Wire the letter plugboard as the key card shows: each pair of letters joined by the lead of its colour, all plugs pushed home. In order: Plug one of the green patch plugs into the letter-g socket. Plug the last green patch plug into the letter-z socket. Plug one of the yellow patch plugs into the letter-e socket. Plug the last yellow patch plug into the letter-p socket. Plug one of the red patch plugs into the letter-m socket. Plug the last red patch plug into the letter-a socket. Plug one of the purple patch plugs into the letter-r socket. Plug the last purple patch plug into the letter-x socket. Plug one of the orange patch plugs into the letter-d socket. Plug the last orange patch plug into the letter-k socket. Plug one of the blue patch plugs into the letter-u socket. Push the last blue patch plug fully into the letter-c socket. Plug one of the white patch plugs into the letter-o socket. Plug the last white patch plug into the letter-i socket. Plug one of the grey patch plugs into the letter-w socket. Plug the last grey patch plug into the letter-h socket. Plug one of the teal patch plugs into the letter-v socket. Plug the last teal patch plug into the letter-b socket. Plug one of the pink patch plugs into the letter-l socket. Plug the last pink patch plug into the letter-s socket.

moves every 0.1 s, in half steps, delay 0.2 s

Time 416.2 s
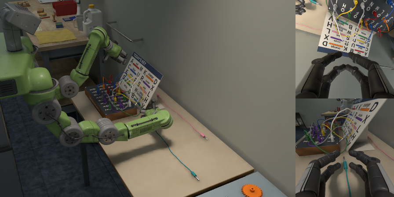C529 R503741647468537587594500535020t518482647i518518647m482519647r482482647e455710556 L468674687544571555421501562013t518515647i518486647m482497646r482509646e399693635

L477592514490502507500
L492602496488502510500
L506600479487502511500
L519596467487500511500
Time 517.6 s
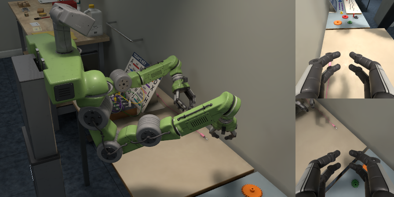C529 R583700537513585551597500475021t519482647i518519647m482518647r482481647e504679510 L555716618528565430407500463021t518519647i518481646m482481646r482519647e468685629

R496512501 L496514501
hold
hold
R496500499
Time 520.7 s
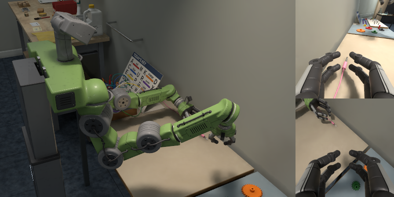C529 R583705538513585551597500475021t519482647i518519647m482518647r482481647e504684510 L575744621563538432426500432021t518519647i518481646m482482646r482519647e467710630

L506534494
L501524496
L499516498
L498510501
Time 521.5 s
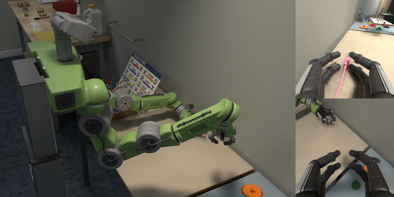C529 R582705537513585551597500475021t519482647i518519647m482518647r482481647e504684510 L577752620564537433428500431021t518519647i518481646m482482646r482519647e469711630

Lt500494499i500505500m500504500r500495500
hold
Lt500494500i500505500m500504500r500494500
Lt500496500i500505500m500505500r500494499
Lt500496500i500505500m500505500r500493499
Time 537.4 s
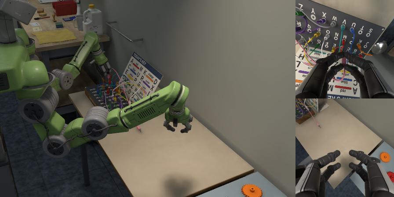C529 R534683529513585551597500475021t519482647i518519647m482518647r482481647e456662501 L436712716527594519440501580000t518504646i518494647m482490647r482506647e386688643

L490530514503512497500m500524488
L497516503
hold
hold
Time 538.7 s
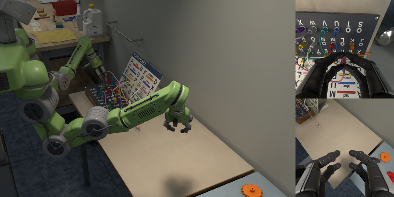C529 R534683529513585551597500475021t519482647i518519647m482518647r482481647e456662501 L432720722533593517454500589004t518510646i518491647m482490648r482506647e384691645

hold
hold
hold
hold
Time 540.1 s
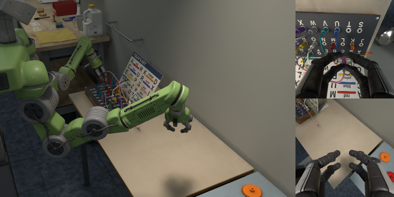C529 R534683529513585551597500475021t519482647i518519647m482518647r482481647e456662501 L432721721533593517454500589013t518514647i518485647m482490648r482506647e383692645

L496522495
L499520496
L500518494
L502514493
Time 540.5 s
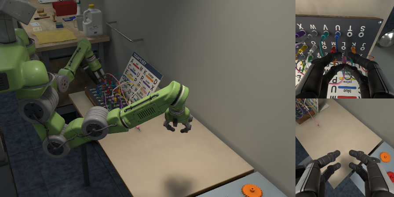C529 R534683529513585551597500475021t519482647i518519647m482518647r482481647e456662501 L431725720533593516454501589013t518514647i518485647m482490647r482506647e383694643

L502512493
L500510494
L499508496
L497508499
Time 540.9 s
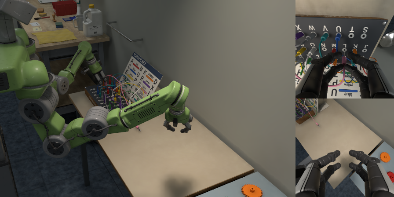C529 R534683529513585551597500475021t519482647i518519647m482518647r482481647e456662501 L431729719533593516454501589013t518514647i518486646m482490647r482506647e383696642

L497510499
L497512499
L497512499
hold
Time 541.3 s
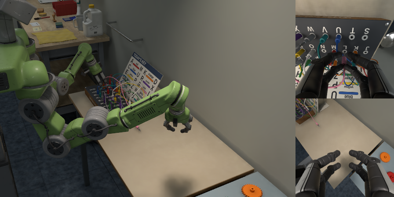C529 R534683529513585551597500475021t519482647i518519647m482518647r482481647e456662501 L431731719533593516454501589012t518514647i518486646m482490647r482507647e382697642

hold
L499500498
hold
L499502498
L499512498
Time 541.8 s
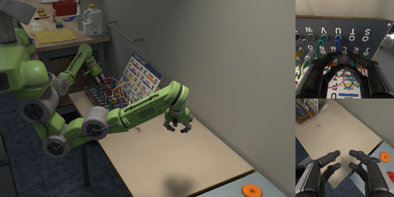C529 R534683529513585551597500475021t519482647i518519647m482518647r482481647e456662501 L431732719533593516454501589012t518514647i518486646m482490647r482507647e382697642

L499522498
L499528498
L497534499
L499536498
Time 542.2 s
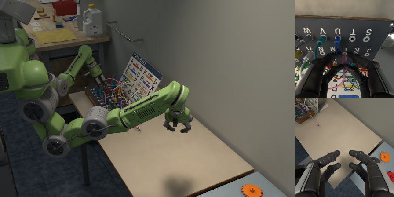C529 R534683529513585551597500475021t519482647i518519647m482518647r482481647e456662501 L432735719533593516454501589012t518514647i518486646m482490647r482507647e382698641

L501542497
L502536499m500509497r500492497
Lr500491497
hold
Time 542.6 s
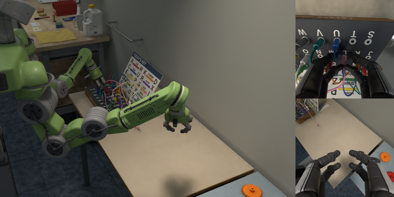C529 R534683528513585551597500476021t519482647i518519647m482518647r482481647e456662501 L432738720534592518454500589012t518514647i518486646m482490646r482507646e382700641

hold
L499512498
L497500497
L497498497
L497498497
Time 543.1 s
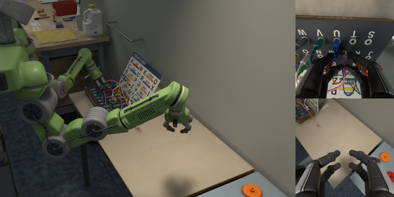C529 R534684529513585551597500475021t519482647i518519647m482518647r482481647e456662501 L432737719534593517454501589012t518514647i518486646m482490647r482508647e382699641

hold
hold
L499502498
L503506501
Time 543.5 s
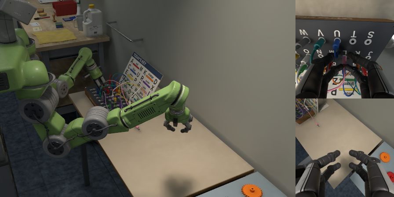C529 R534683529513585551597500475021t519482647i518519647m482518647r482481647e456662501 L432737719533593516454501589013t518514647i518486646m482490647r482508647e382699641

L504518501
L507530502
L506536500
L504538501
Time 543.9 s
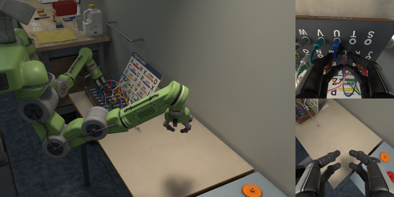C529 R534683528513585551597500475021t519482647i518519647m482518647r482481647e456662501 L432738720533593517454501589013t518514647i518486646m482490647r482507647e382699641

L504538501
L504538501
L504538499
L502534499m500506499r500495499
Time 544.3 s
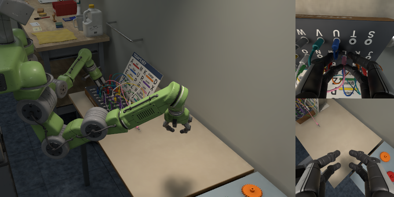C529 R534683528513585551597500476021t519482647i518519647m482518647r482481647e456662501 L432738720535592518454500589012t518514647i518486646m482490646r482507646e382700641

L499518498
L499500498
L499498498
Le501510504
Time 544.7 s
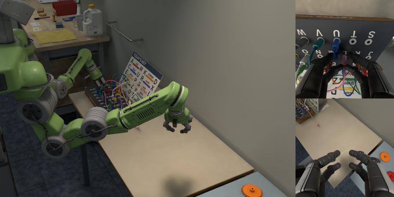C529 R534683528513585551597500475021t519482647i518519647m482518647r482481647e456662501 L432738720534592517454500589012t518514647i518486646m482490646r482508646e382700641

hold
hold
L499500498t500501500m500495500r500507500
Lt500504499i500495500m500490499r500513499
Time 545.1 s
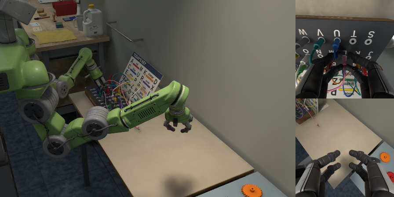C529 R534683529513585551597500475021t519482647i518519647m482518647r482481647e456662501 L432737720533593516454501589013t518514647i518486647m482490647r482508647e382700641

Lt500504500i500494500m500489499r500514499
Lm500494500r500508500
Li500496500r500505501
hold
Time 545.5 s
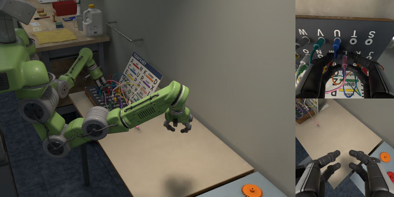C529 R535683529513585551597500475021t519482647i518519647m482518647r482481647e456662501 L432738720533593516454501589019t518518646i518483646m482482646r482518645e382700641

L497496497503500501500i500497501m500498501
L497498497i500497501r500504502
L497498499501500502500m500498501
L499500498497500505500
L499504498494500508500m500498501
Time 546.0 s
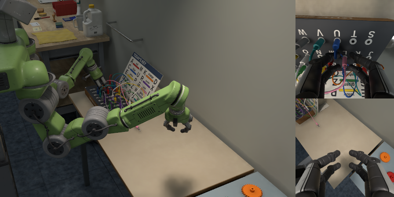C529 R534683529513585551597500475021t519482647i518519647m482518647r482481647e456662501 L432738720532593517454500589021t518518647i518481646m482482646r482519646e382700641

L501506497495500510500
L501510497493500513500i500498501
L501512496493500513500
L499514498495502510500
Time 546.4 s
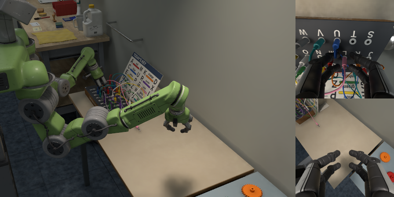C529 R534683529513585551597500475021t519482647i518519647m482518647r482481647e456662501 L432738720527595514454500589021t518518647i518481646m482481647r482519647e385697643

hold
L499512496497500503500r500501500
Lm500499500
hold
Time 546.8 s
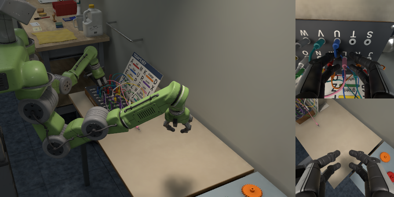C529 R534683529513585551597500475021t519482647i518519647m482518647r482481647e456662501 L432738720522597512454499589021t518518647i518481647m482481647r482520647e386696644

Lt500497500i500502500m500503500r500498500
Lt500494500i500505500m500505500r500495500
Li500505500m500505500r500495500
Lt500494500i500505500m500505500r500495500
Lt500495500i500505500m500505500r500495500
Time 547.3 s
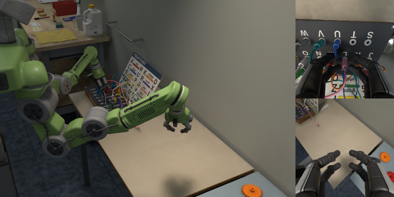C529 R534683529513585551597500475021t519482647i518519647m482518647r482481647e456662501 L432739719522597512454500589013t518514647i518485646m482486647r482516647e386696644

Lt500495500i500504500m500500499r500499500
Lt500495500i500504501m500499500
Lt500495499i500504500r500500499
Lt500494500i500505500
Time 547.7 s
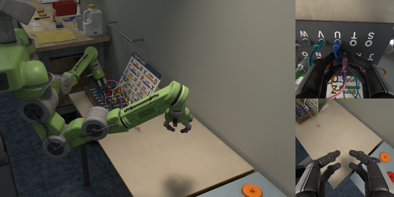C529 R534683529513585551597500475021t519482647i518519647m482518647r482481647e456662501 L432739719521597511454500589001t518508647i518490646m482487647r482515647e386696644

Lt500495500i500506500
hold
Lt500496499i500508499
Lt500491496i500512495m500509497r500492498
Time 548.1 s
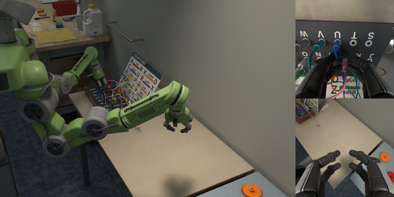C529 R534683529513585551597500475021t519482647i518519647m482518647r482481647e456662501 L432739719521597511454500589000t518504648i518492648m482487647r482515647e386696644

Lt500483491i500523487m500520491r500481492
Lt500475485i500533478m500530483r500470484
Lt500474484i500535476m500532481r500468482
Li500535477m500531482
Lr500469483
L499498498
L500496500
L500492500
L499488498
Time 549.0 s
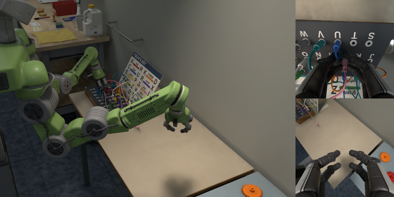C529 R534683529513585551597500475021t519482647i518519647m482518647r482481647e456662501 L432740719521597511454500589000t518503647i518493648m482489646r482513646e386696644

L500484500
L500480500
L499474498
L499470498
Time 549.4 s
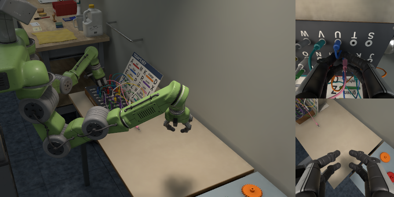C529 R534683529513585551597500475021t519482647i518519647m482518647r482481647e456662501 L432739719521597510454500589000t518503647i518493648m482489646r482513646e387695645

L499476498
hold
hold
hold
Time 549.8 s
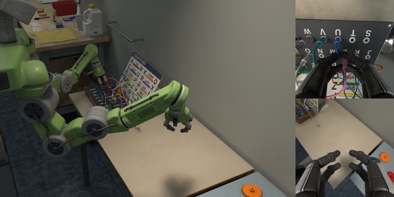C529 R534683529513585551597500475021t519482647i518519647m482518647r482481647e456662501 L433735720521597511454500589000t518503647i518493648m482489646r482512646e387694645

hold
hold
hold
L497500497
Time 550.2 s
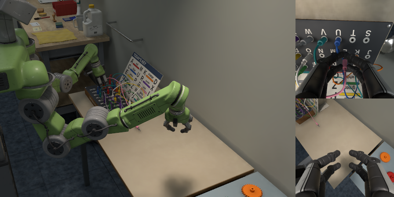C529 R534683529513585551597500475021t519482647i518519647m482518647r482481647e456662501 L433735720521597511454500589000t518503647i518493648m482489646r482512646e387694645

hold
hold
hold
Lt500507499i500495500m500520491r500480491
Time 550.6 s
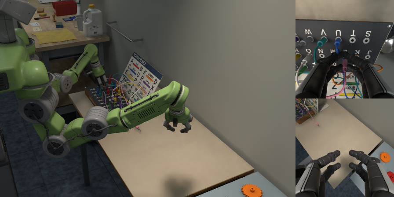C529 R534683529513585551597500475021t519482647i518519647m482518647r482481647e456662501 L432735719521597511454500589000t518503647i518493648m482489646r482512646e387694645

hold
Lt500509499i500495499m500520490
Lt500507500i500494499
hold
Lm500514494r500487495
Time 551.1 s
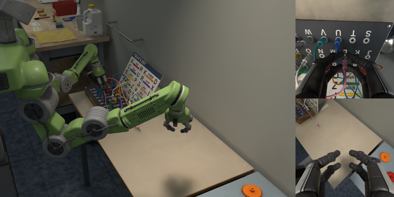C529 R534683529513585551597500475021t519482647i518519647m482518647r482481647e456662501 L432735719521597511454500589007t518512646i518489647m482489646r482513646e387694645

hold
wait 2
Lt500504500i500494500m500492500r500506500
Li500493501m500491500r500507500
Li500493501m500490500r500508500
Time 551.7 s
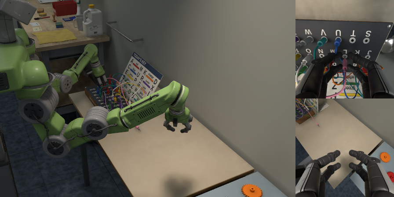C529 R534683529513585551597500475021t519482647i518519647m482518647r482481647e456662501 L432735719521597511454500589014t518515646i518486646m482487646r482514647e387694645

Lm500496500r500503500
Li500499500r500502500
Li500501499
L499498498501500497500
L499496498i500501500m500500501
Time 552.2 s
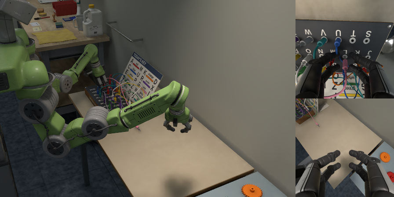C529 R534683529513585551597500475021t519482647i518519647m482518647r482481647e456662501 L432736719521597511454500589022t518518646i518480647m482481646r482519646e387694645

L499494498503500495500r500501501
L500492500507500489500
L500492500508500485500
L497492499508500485500m500501500r500499500
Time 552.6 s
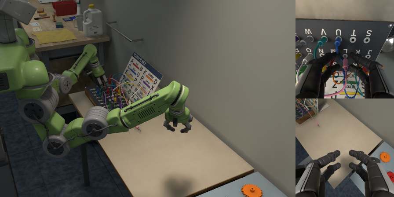C529 R534683529513585551597500475021t519482647i518519647m482518647r482481647e456662501 L433735720527595514454500589021t518518646i518481647m482481647r482520647e385696643

L497494499505500490500
L500496500503500495500
hold
hold
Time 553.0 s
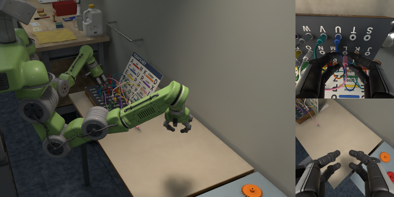C529 R534683529513585551597500475021t519482647i518519647m482518647r482481647e456662501 L433734720533593517454500589021t518518646i518481647m482481647r482519647e383698641

hold
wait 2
L497496497
hold
hold
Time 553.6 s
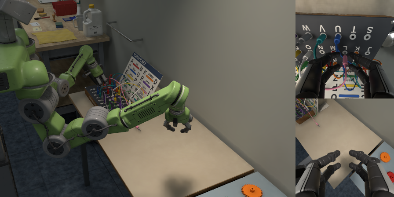C529 R534683529513585551597500475021t519482647i518519647m482518647r482481647e456662501 L433734720533593517454500589021t518518646i518481647m482482647r482519647e383698641

hold
L497496497
L494496495
L495496497
hold
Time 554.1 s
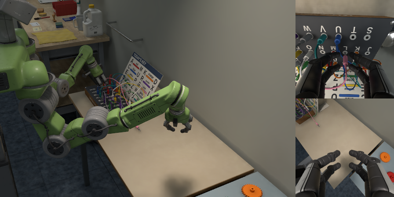C529 R534683529513585551597500475021t519482647i518519647m482518647r482481647e456662501 L433733719533593517454500589021t518518646i518481647m482482647r482519647e383698641

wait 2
Lt500495500i500505500m500506500r500494500
hold
Lt500495500i500505500m500506500r500494500
Lt500495500i500505500m500506499r500494499
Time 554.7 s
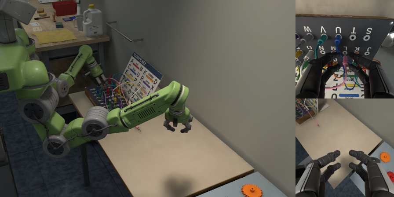C529 R534683529513585551597500475021t519482647i518519647m482518647r482481647e456662501 L432733719533593517454500589016t518515647i518483647m482484647r482516647e383698641

Lt500495500i500505500m500506499r500494499
Lt500495500i500505500m500506500r500494500
Lt500495500i500505500m500502500r500499500
Lt500495500i500505500m500499500r500500499
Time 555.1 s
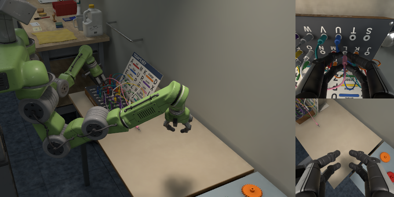C529 R534683529513585551597500475021t519482647i518519647m482518647r482481647e456662501 L432733719533593517454500589004t518509646i518489647m482491647r482510647e383698641

Lt500495500i500505500r500500499
Lt500495500i500506500
Lt500495499i500507499
Lt500497498i500506497m500504498r500497499
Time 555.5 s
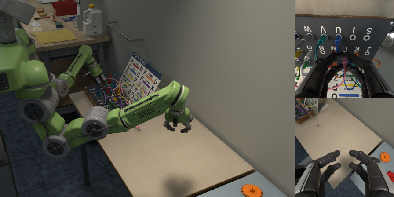C529 R534683529513585551597500475021t519482647i518519647m482518647r482481647e456662501 L432733719533593517454500589000t518505647i518492648m482490647r482510647e383698641

Lt500495497i500510495m500508497r500493498
Lt500487493i500520489m500518492r500483492
Lt500483491i500524486m500522489r500479489
Lt500505499i500496500
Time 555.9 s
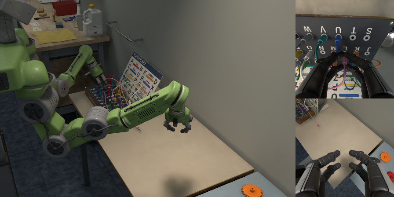C529 R534683529513585551597500475021t519482647i518519647m482518647r482481647e456662501 L432733719533593517454500589000t518505647i518493648m482492646r482509646e383698641

Lt500505499i500496500m500513494r500486494
Lt500505499
Lt500507501i500496500
Lt500506501i500496500
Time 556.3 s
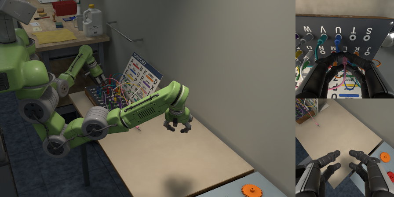C529 R534683529513585551597500475021t519482647i518519647m482518647r482481647e456662501 L432733719533593517454500589001t518508646i518491647m482492646r482509646e383698641

hold
Li500496500m500511495r500489495
Li500495500
hold
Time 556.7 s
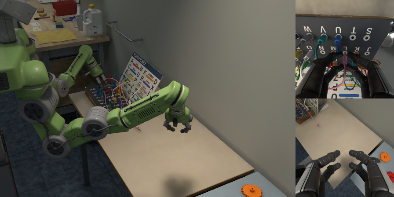C529 R534683529513585551597500475021t519482647i518519647m482518647r482481647e456662501 L432733719533593517454500589012t518515647i518487647m482492646r482509646e383698641

hold
Li500496499
Li500495500
Li500495500
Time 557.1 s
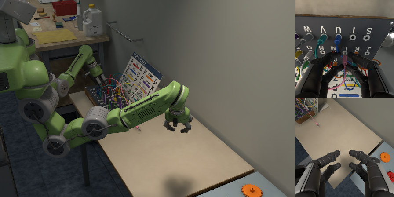C529 R534683529513585551597500475021t519482647i518519647m482518647r482481647e456662501 L432733719533593517454500589016t518515647i518483647m482492646r482509646e383698641

Li500494501
Li500494500
Li500494500
Li500494500
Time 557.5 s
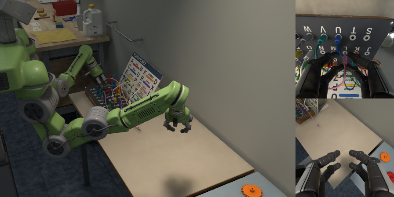C529 R534683529513585551597500475021t519482647i518519647m482518647r482481647e456662501 L432733719533593517454500589023t518515647i518476647m482492646r482509646e383698641

hold
hold
L497500499
L497504499
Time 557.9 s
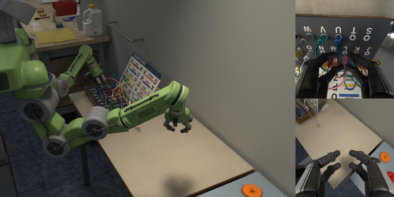C529 R534683529513585551597500475021t519482647i518519647m482518647r482481647e456662501 L432733719533593517454500589029t518515647i518470647m482492646r482509646e383698641

L497510499
L499516498
L499524498
L499532498
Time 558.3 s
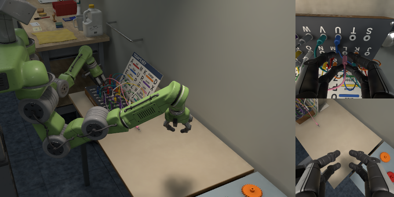C529 R534683529513585551597500475021t519482647i518519647m482518647r482481647e456662501 L433734720533593518454500589029t518515647i518470647m482492646r482509646e382699641

L499536498
L499538498i500494500
L497532499
L497524499i500494500m500506498
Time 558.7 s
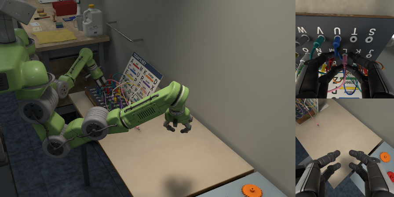C529 R534683528513585551597500475021t519482647i518519647m482518647r482481647e456662501 L433738720534592518454499589031t518515647i518468647m482492646r482508646e382701640

Li500494500r500494498
L497516497
L494502495
L492490494
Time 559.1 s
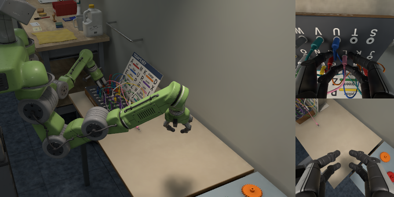C529 R534683528513585551597500475021t519482647i518519647m482518647r482481647e456662501 L433739720534592518454499589037t518515647i518461647m482492646r482508645e382701640

L494488495
Li500498499
L494492495
hold
